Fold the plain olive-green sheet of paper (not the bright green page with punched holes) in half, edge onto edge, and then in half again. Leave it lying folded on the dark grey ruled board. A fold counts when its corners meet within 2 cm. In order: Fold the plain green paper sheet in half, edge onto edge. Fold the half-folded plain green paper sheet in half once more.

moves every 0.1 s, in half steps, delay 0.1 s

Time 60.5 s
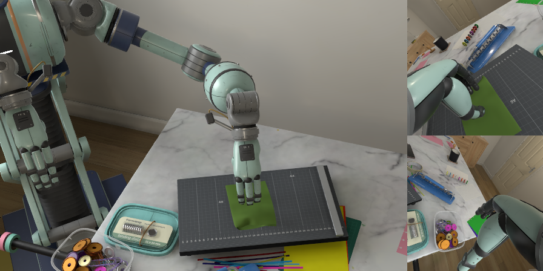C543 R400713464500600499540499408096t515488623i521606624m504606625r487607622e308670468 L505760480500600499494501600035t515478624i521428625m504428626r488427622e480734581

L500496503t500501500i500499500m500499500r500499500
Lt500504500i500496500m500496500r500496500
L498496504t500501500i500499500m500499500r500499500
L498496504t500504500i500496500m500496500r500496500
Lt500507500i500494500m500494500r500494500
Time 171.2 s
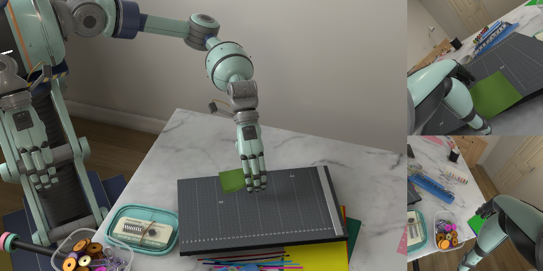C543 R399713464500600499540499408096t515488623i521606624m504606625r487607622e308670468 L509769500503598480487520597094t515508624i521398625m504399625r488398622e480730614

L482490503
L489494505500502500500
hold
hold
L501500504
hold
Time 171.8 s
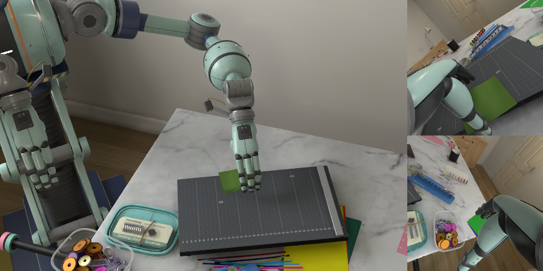C543 R400713464500600499540499408096t515488623i521606624m504606625r487607622e308670468 L506768500502598481490519598096t515509624i521397625m504397625r488396622e481729614

L500494510502498503500
L499484523505498511500
L498478536511498515500
L496482542514498509500
L496488540516498506500
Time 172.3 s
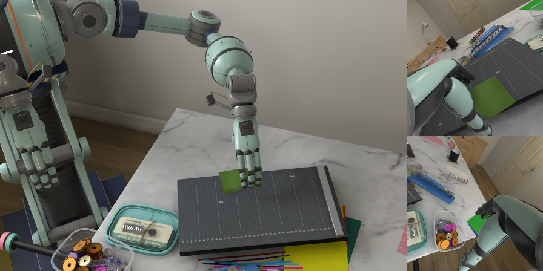C543 R400713464500600499540499408096t515488623i521606624m504606625r487607622e308670468 L506765504496599486488514598096t515509624i521397625m504397625r488396622e482726615

L498502531515500504500
L497512520514500502500
L500518510510500500500
L500520503508500501500
L498520501507500500500
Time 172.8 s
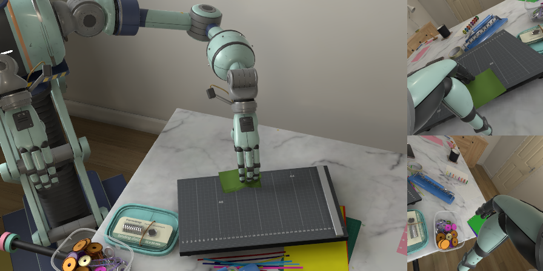C543 R400713464500600499540499408096t515488623i521606624m504606625r487607622e308670468 L505766509493600499487500599096t515509624i521397625m504397625r488396622e483723615

L498516501504500499500
L500514503
L500510500
L500504493
L500504483503500500500
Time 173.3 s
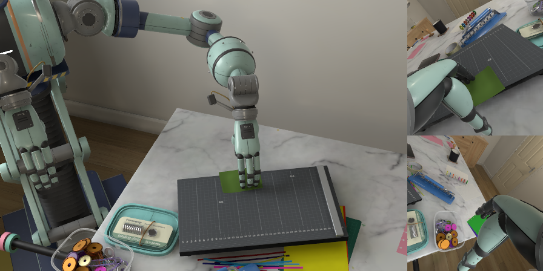C543 R399713464500600499540499408096t515488623i521606624m504606625r487607622e308670468 L505770508493600502487497599096t515509624i521397625m504397625r488396622e482726612

L499504468506500501500
L501502460
L500504456r500500499
L499504461
L498504470m501498500
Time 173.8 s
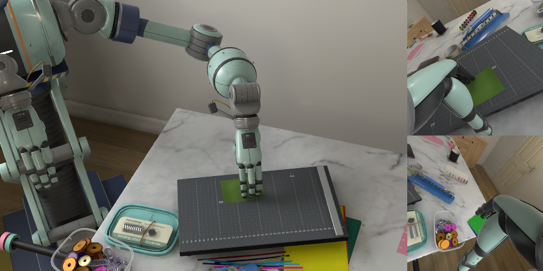C543 R399713464500600499540499408096t515488623i521606624m504606625r487607622e308670468 L506770499493600504487496599096t515509624i521397625m504398625r488396622e482731600

L499502481
L500496493
L498486501m500498501r500500501
L499474506497500500500
L500462510494500499500
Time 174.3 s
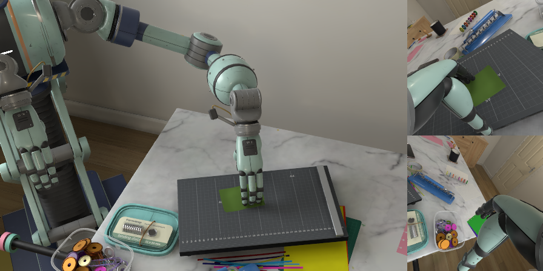C543 R400713464500600499540499408096t515488623i521606624m504606625r487607622e308670468 L506769494493600504487495599096t515509624i521397625m505396625r488396621e482733594

L499456513493498500500m499501500
L498454511493498500500
L499456508
L499466508
hold
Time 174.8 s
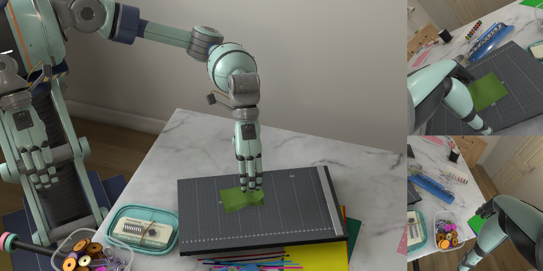C543 R400713464500600499540499408096t515488623i521606624m504606625r487607622e308670468 L505758495493600499487500599096t515509624i521397625m504396626r488396622e483729598

hold
hold
L500498503
L500498503
L511506509502498496500
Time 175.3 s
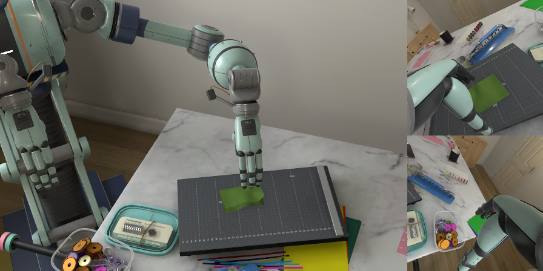C543 R400713464500600499540499408096t515488623i521606624m504606625r487607622e308670468 L506755496493600499487500599096t515509624i521397625m504396626r488396622e483728598

L527518513504494492500
L521526509504492492500
L504534505504492492500
L496536501505494494500
L496532498506496495500
